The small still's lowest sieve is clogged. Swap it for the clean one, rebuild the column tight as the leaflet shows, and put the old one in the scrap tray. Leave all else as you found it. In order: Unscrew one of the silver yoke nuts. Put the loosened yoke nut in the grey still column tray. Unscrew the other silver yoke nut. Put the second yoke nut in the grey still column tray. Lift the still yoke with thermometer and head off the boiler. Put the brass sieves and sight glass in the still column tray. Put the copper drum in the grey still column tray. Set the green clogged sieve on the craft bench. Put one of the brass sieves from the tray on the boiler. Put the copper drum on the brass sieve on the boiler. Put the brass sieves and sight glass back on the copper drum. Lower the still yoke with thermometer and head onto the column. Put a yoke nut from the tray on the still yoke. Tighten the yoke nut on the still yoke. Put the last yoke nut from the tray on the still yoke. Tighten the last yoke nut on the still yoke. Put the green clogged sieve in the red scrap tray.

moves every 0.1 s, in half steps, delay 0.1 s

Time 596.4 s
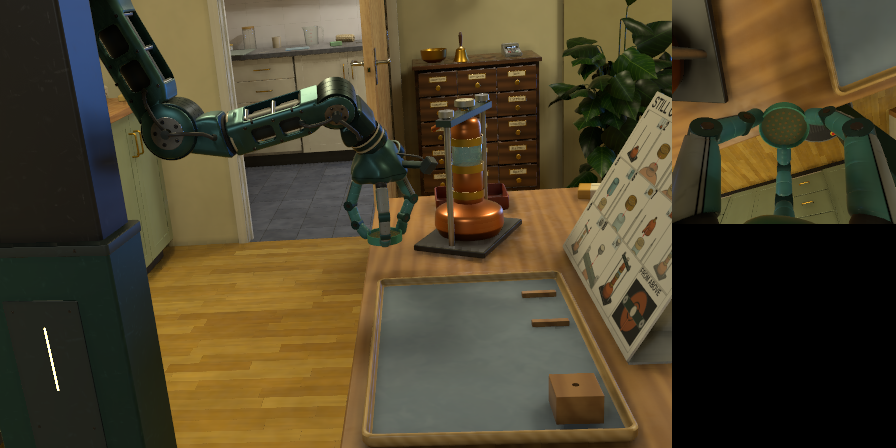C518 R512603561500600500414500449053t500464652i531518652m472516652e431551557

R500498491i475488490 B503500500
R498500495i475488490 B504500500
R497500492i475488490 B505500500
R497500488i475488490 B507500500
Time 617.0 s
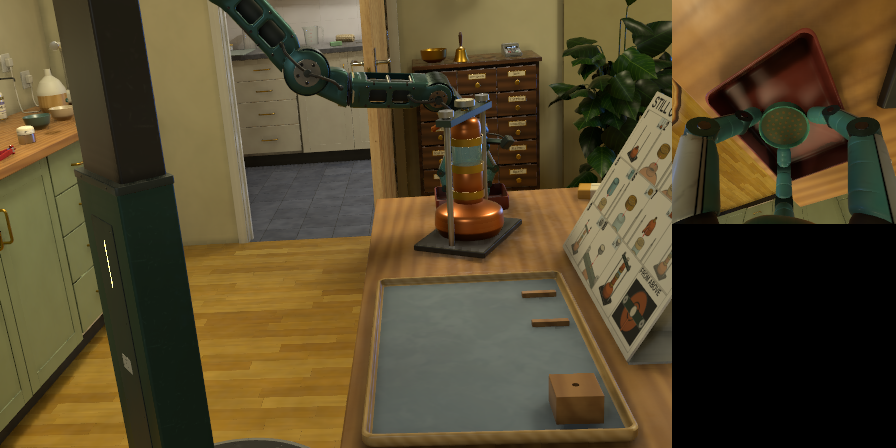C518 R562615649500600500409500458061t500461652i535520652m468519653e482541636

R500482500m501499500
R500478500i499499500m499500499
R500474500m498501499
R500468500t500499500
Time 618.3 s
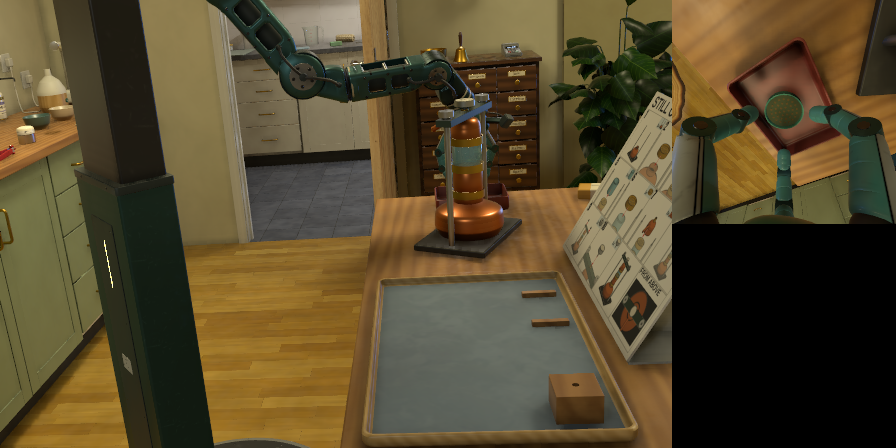C518 R561603649500600500409501458078t500452652i540523652m459523652e479543636

R474452504t500482500i516509500m484509500
R461454504499496502500t500482500i516509500m483510500
R446462508499492502500t500484500i516509500m484509500
R436470511500490500500t500486501i516509500m485509500
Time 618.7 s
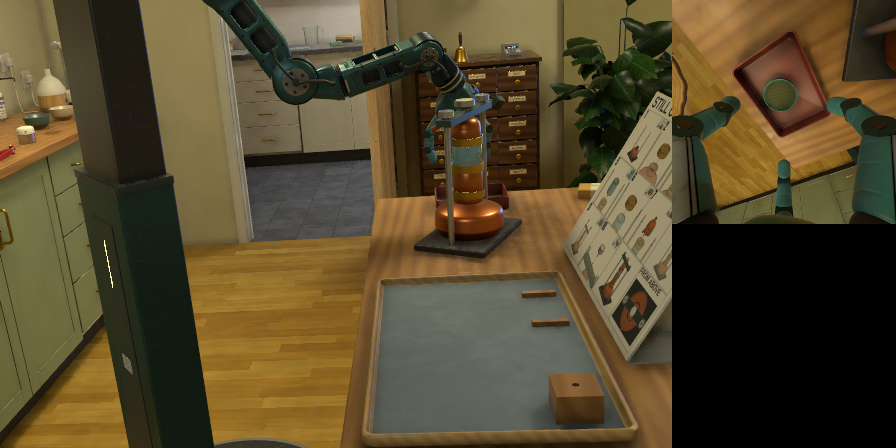C518 R555593649501600500410500457123t500429653i560535653m440535653e473547636

R427474511500490500500
R428474509499490502500t500492500i505503500
R427476511499490502500t500496499
R429478512501490503500t500498499
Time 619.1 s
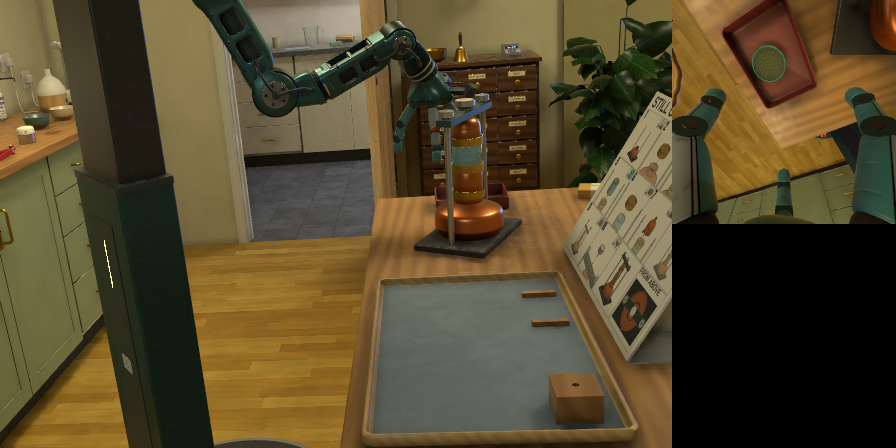C518 R540587651501600500413501451148t500416653i573542652m427542653e461552635

R429480512501490503500
R431478513499490502500
R435480513499492502500
R445484510499494502500
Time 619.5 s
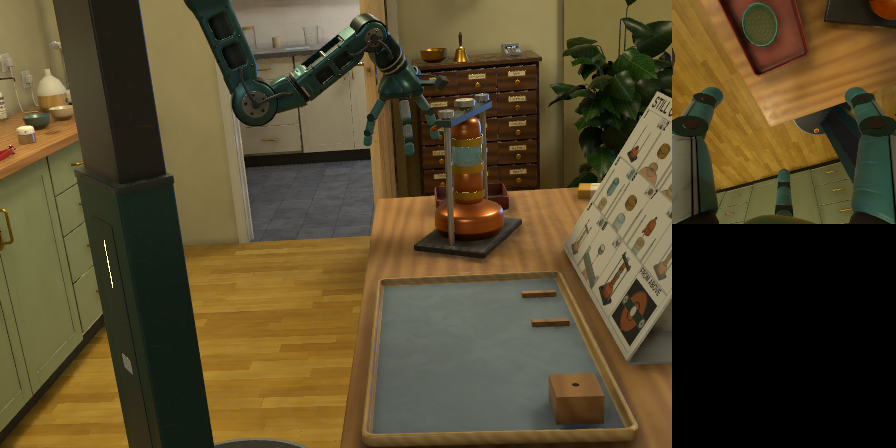C518 R526583654501600500417501444148t500416652i573542652m427542653e451555635

R457488507501494503500
R472490505
R486496502500498500500
hold
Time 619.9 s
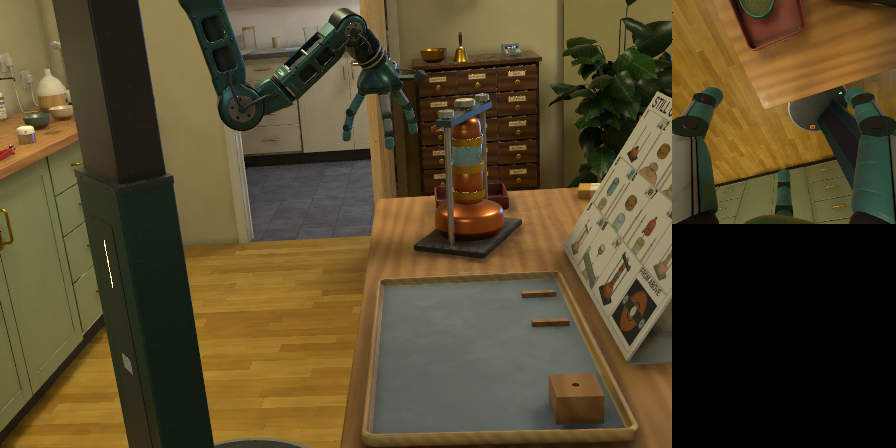C518 R518580656500600500419500442148t500416652i573542652m427542653e447556635

R500500500
hold
hold
hold
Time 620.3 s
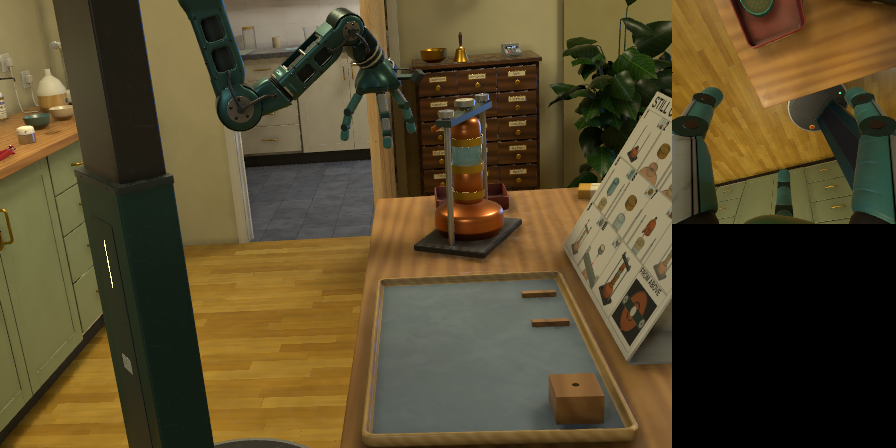C518 R517580656501600500419500441148t500416652i573542652m427542653e447556635

hold
hold
hold
hold
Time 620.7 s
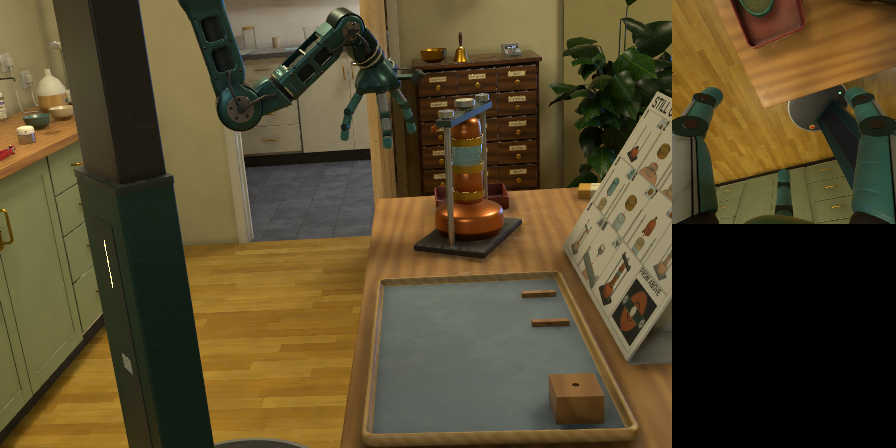C518 R517580656501600500419500442148t500416652i573542652m427542653e447556635

hold
hold
hold
hold
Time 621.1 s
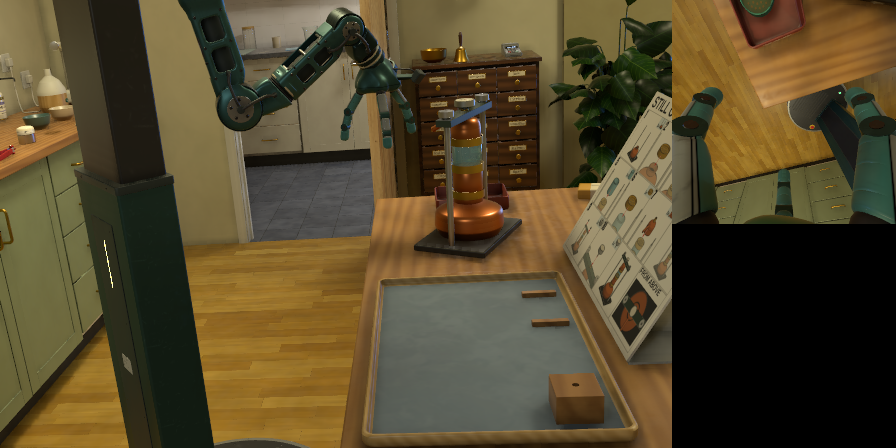C518 R517580656501600500419500442148t500416652i573542652m427542653e447556635

done
